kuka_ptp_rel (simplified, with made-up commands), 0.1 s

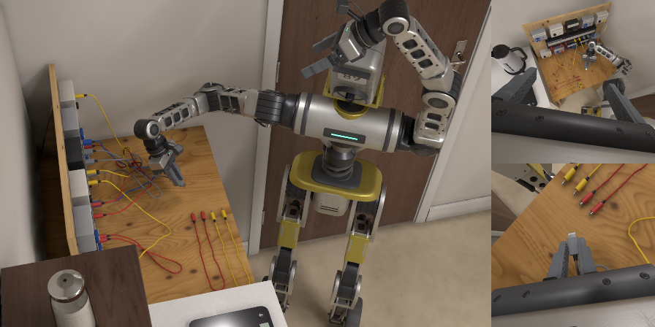R joints -50 43 63 107 90 -109 -105, 155 -482 96, 3 45 -89, 100 -6 0, 16. L joints 155 1 -85 37 -22 93 -25, 273 -103 735, 4 -75 -67, -99 6 -12, 110. Torso joints 473. Base. Camera 1516 1 1646, -69 -14 -71, -24 97 5

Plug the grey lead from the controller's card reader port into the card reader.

R: PTP_REL {A1 0.32, A2 -0.51, A3 2.95, A4 0.26, A5 0.88, A6 -0.22, A7 5.96}
R: GRIP(0.0)
